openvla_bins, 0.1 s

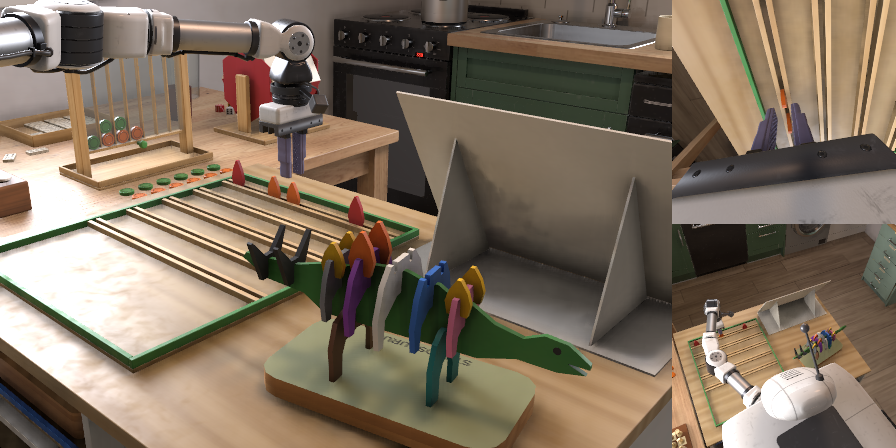R -78 -98 1346, -1 93 37, -66 28 -70, 21. Base. Camera 487, 0 -93 -37

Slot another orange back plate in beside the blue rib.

128 134 130 128 128 128 48 128 128 128
